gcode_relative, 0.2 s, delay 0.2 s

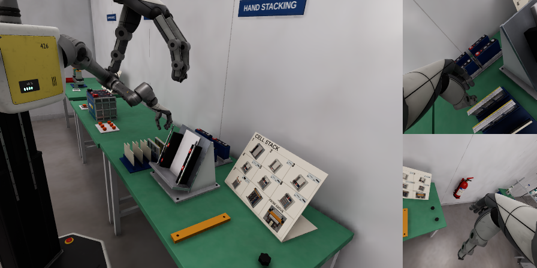R 696 -304 625, 0 0 -100, 100 0 0, 104, tips 9 -10 133, 25 112 135, 7 113 135, -11 113 131. L 403 490 194, -3 -3 -100, -73 -68 4, 23, tips 15 -31 134, 25 -71 135, 6 -71 135, -11 -72 131. Base. Camera 886 -698 682, -20 91 -38, 97 24 7

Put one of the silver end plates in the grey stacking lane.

T2 G91 G1 X-1.9 Y-0.6 Z-12.0 A0.4 B-0.6 C1.5 S25.9
